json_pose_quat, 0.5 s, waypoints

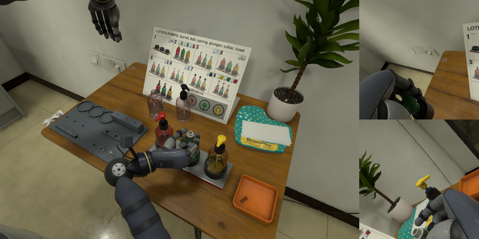R 495 -80 148, 99 -10 -9, -10 -100 0, 12, tips 15 28 125, 15 66 126, 6 44 74, -10 40 66, -22 40 58. L 650 234 333, 0 0 -100, -71 -71 0, 21, tips 16 -29 124, 21 -67 125, 4 -63 125, -12 -59 122, -27 -62 109. Base. Camera 136 -197 604, 64 27 -72, 37 -93 -1
{"right": {"position": [0.495, -0.080, 0.148], "rotation": [0.032, 0.737, -0.036, 0.674], "gripper": 0.012, "thumb": [0.015, 0.028, 0.125], "index": [0.015, 0.066, 0.126], "middle": [0.006, 0.044, 0.074], "ring": [-0.010, 0.040, 0.066], "little": [-0.022, 0.040, 0.058]}, "left": {"position": [0.650, 0.234, 0.333], "rotation": [0.001, -0.924, 0.383, 0.003], "gripper": 0.021, "thumb": [0.016, -0.029, 0.124], "index": [0.021, -0.067, 0.125], "middle": [0.004, -0.063, 0.125], "ring": [-0.012, -0.059, 0.122], "little": [-0.027, -0.062, 0.109]}, "base": [0.000, 0.000, 0.000]}

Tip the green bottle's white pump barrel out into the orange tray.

{"right": {"position": [0.494, -0.080, 0.149], "gripper": 0.004, "thumb": [0.015, 0.034, 0.125], "index": [0.015, 0.061, 0.126], "middle": [0.006, 0.044, 0.073], "little": [-0.022, 0.039, 0.059]}, "left": {"gripper": 0.006, "thumb": [0.017, -0.048, 0.118], "index": [0.020, -0.052, 0.121], "middle": [0.005, -0.058, 0.123], "ring": [-0.012, -0.060, 0.122]}}
